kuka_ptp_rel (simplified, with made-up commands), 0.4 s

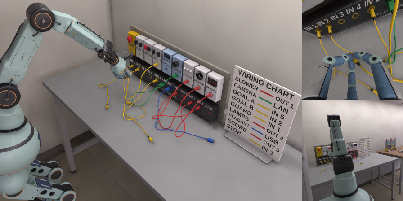R joints 5 21 105 40 18 91, 587 -6 124, 52 14 -85, -53 -72 -44, 6, tips 0 -8 143, 12 3 145, -12 4 145. Torso joints 230. Base. Camera -138 -1333 1044, 45 67 -59, 83 -56 -1

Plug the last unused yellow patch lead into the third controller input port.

PTP_REL {A1 -6.29, A2 4.08, A3 0.01, A4 1.07, A5 -17.85, A6 11.99}
GRIP(0.0)
